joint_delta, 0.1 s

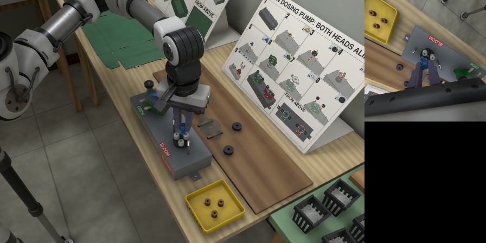R joints -38 101 80 123 75 92 50, 597 -164 126, 0 0 -100, -70 72 0, 15. Torso joints 630. Base. Camera 350 -630 706, 32 60 -73, 89 -46 0

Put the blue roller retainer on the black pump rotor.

R489486522519519486493496 B500500500
